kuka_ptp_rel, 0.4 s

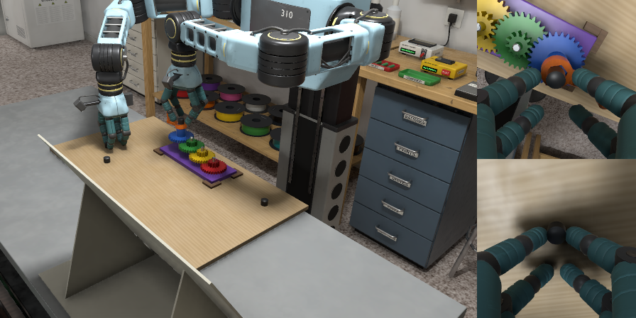R joints 84 50 -98 101 -97 78 -26, 474 -212 27, 0 0 -100, -20 -98 0, 13, tips 19 -15 132, 19 15 132, -19 11 131, -19 -10 131. L joints 90 4 -91 99 -91 89 30, 349 -81 111, 0 0 -100, 41 -91 0, 24, tips 19 20 131, 19 -20 131, -19 -19 131, -19 19 131. Torso joints 730. Base. Camera 1020 806 608, -61 -62 -49, -73 68 4

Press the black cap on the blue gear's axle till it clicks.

R: PTP_REL {A1 -0.08, A2 0.08, A3 0.00, A4 0.11, A5 -0.17, A6 -0.27, A7 0.01}
R: GRIP(0.0)
R: SET_thumb({thumb_x 0.0, thumb_y 3.8, thumb_z -1.4})
R: SET_index({index_x 0.0, index_y -5.0, index_z -1.9})
R: SET_middle({middle_x 0.0, middle_y -4.0, middle_z -1.9})
R: SET_ring({ring_x 0.0, ring_y 4.1, ring_z -1.9})
L: PTP_REL {A1 1.26, A2 0.59, A3 1.53, A4 0.76, A5 1.50, A6 1.38, A7 0.18}
L: GRIP(14.9)
L: SET_thumb({thumb_x 0.0, thumb_y -5.3, thumb_z 0.0})
L: SET_index({index_x 0.0, index_y 5.2, index_z 0.0})
L: SET_middle({middle_x 0.0, middle_y 4.9, middle_z 0.1})
L: SET_ring({ring_x 0.0, ring_y -4.7, ring_z 0.1})
